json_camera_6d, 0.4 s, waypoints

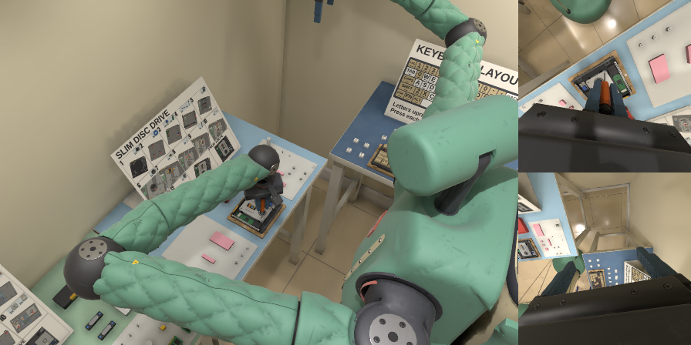R 211 -530 1395, 0 63 78, 44 -70 57, 110. L 10 101 1302, 0 63 78, -97 18 -15, 15. Camera 1978, 0 -63 -78
{"right": {"position": [0.211, -0.530, 1.395], "rotation": [-0.899, -0.343, 0.272, 0.438, -0.699, 0.566], "gripper": 0.110}, "left": {"position": [0.010, 0.101, 1.302], "rotation": [0.237, 0.754, -0.612, -0.971, 0.181, -0.153], "gripper": 0.015}}

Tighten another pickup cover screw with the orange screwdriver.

{"right": {"position": [0.212, -0.531, 1.395], "rotation": [-0.899, -0.343, 0.272, 0.438, -0.698, 0.566], "gripper": 0.110}, "left": {"position": [0.010, 0.102, 1.304], "rotation": [-0.520, 0.662, -0.539, -0.854, -0.408, 0.323], "gripper": 0.009}}
